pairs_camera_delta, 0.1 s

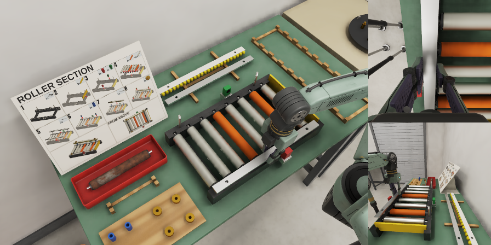R 264 92 963, 2 54 84, -55 -69 46, 24. Base. Camera 1815, -2 -55 -84

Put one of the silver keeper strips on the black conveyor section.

position x=+0 y=+4 z=+6 grip=-13 | base forward=+0 left=+0 turn_left=+0.0
